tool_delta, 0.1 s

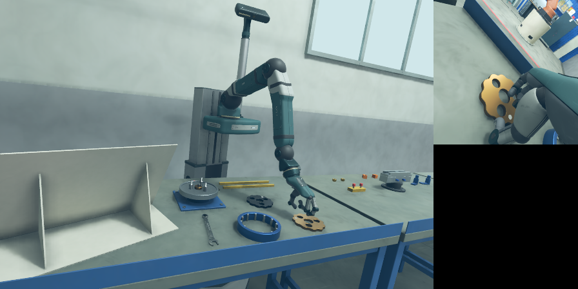R 360 380 807, 0 100 -1, 49 -1 -87, 30, tips 16 16 107, 16 78 108, 6 44 74. Base. Camera 404, 2 18 98, 100 -10 0

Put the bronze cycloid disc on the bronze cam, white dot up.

R501501505500500500501t500499500i500500500m500501500 B500500500
